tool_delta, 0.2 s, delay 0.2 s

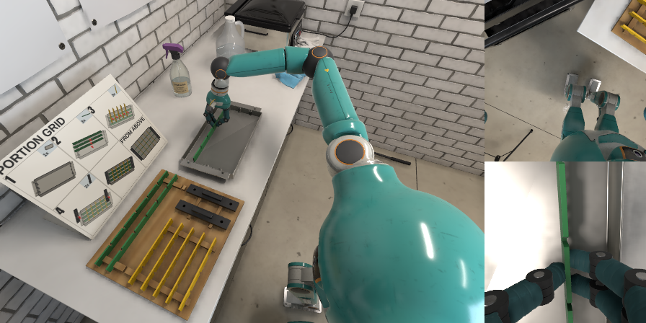R -88 682 730, -13 99 -2, -93 -12 34, 0, tips 0 -6 144, 12 8 146, -12 8 146. L -41 375 -49, 0 100 0, -9 0 100, 126, tips 0 75 145, 12 -74 147, -12 -74 147. Base. Camera 730, 2 79 62, 100 -2 0

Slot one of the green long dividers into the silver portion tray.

R499498512500498500501t500525485i500477487m500479489 L500501500 B500500500
